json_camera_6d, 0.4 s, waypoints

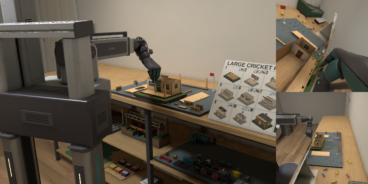R 96 -63 1763, 5 96 28, 68 17 -71, 0, tips 15 38 122, 16 57 121, 7 32 74, -8 29 67, -17 31 59. Base. Camera 550, -5 -96 -27
{"arm": {"position": [0.096, -0.063, 1.763], "rotation": [0.733, -0.225, 0.642, 0.678, 0.173, -0.714], "gripper": 0.000, "thumb": [0.015, 0.038, 0.122], "index": [0.016, 0.057, 0.121], "middle": [0.007, 0.032, 0.074], "ring": [-0.008, 0.029, 0.067], "little": [-0.017, 0.031, 0.059]}, "base": [0.000, 0.000, 0.000]}

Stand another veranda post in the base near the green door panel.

{"arm": {"position": [0.097, -0.057, 1.765], "rotation": [0.736, -0.224, 0.639, 0.675, 0.176, -0.716], "gripper": 0.000, "thumb": [0.016, 0.045, 0.120], "index": [0.017, 0.053, 0.120], "middle": [0.007, 0.032, 0.074], "ring": [-0.008, 0.030, 0.065], "little": [-0.016, 0.031, 0.060]}, "base": [0.000, 0.000, 0.000]}
